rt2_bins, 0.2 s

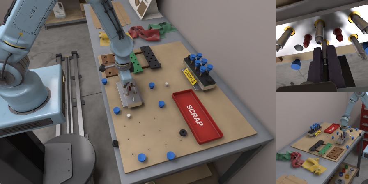R 469 0 96, 0 0 -100, 0 -100 0, 8. Base. Camera 368 -617 683, 18 66 -73, 96 -27 -2

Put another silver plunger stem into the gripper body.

0 128 128 127 128 126 128 175 128 128 128
